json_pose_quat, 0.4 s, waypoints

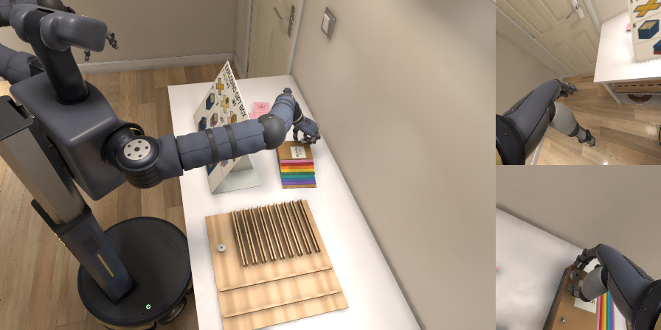R 693 -340 57, 0 0 -100, 66 -75 0, 40, tips 15 20 124, 24 74 125, 6 74 125, -10 41 64, -22 40 58. L 317 374 282, 0 0 -100, -100 0 0, 96, tips 15 12 123, 21 -106 124, 4 -106 125, -13 -107 122, -28 -104 102. Base. Camera -168 -729 1002, 50 38 -78, 66 -75 6
{"right": {"position": [0.693, -0.340, 0.057], "rotation": [0.000, -0.936, -0.351, 0.002], "gripper": 0.040, "thumb": [0.015, 0.020, 0.124], "index": [0.024, 0.074, 0.125], "middle": [0.006, 0.074, 0.125], "ring": [-0.010, 0.041, 0.064], "little": [-0.022, 0.040, 0.058]}, "left": {"position": [0.317, 0.374, 0.282], "rotation": [0.000, -0.707, 0.707, 0.000], "gripper": 0.096, "thumb": [0.015, 0.012, 0.123], "index": [0.021, -0.106, 0.124], "middle": [0.004, -0.106, 0.125], "ring": [-0.013, -0.107, 0.122], "little": [-0.028, -0.104, 0.102]}, "base": [0.000, 0.000, 0.000]}

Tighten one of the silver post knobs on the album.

{"right": {"position": [0.693, -0.341, 0.058], "rotation": [0.000, -0.871, -0.491, -0.001], "gripper": 0.039, "ring": [-0.010, 0.040, 0.066], "little": [-0.022, 0.040, 0.060]}}
